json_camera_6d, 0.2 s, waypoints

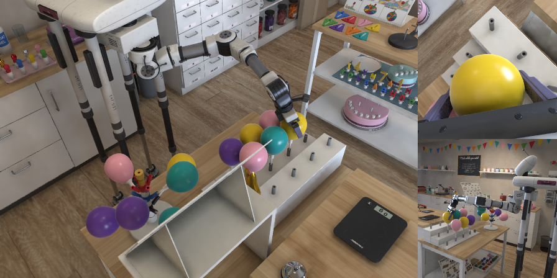R 350 -54 1461, 44 58 69, 22 67 -71, 105. Base. Camera 2004, -5 -71 -70
{"arm": {"position": [0.350, -0.054, 1.461], "rotation": [0.869, -0.465, -0.170, 0.222, 0.672, -0.707], "gripper": 0.105}, "base": [0.000, 0.000, 0.000]}

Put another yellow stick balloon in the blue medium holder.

{"arm": {"position": [0.350, -0.064, 1.452], "rotation": [0.868, -0.466, -0.170, 0.222, 0.671, -0.707], "gripper": 0.100}, "base": [0.000, 0.000, 0.000]}
